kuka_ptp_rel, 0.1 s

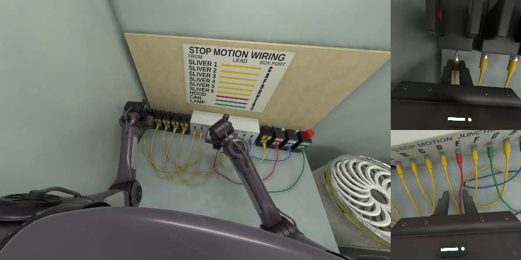R joints 13 4 -33 107 -14 -101 53, 488 -35 121, 33 -5 -94, -12 -99 1, 27. L joints 17 6 18 86 -13 -89 -9, 572 384 66, 26 9 -96, -2 -100 -10, 13. Torso joints 825. Base. Head 10 52. Camera 130 15 679, 60 11 -79, 17 -98 0

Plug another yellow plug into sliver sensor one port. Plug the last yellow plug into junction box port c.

R: PTP_REL {A1 -1.92, A2 2.47, A3 0.26, A4 3.22, A5 0.17, A6 0.24, A7 0.79}
R: GRIP(60.2)
L: GRIP(0.1)
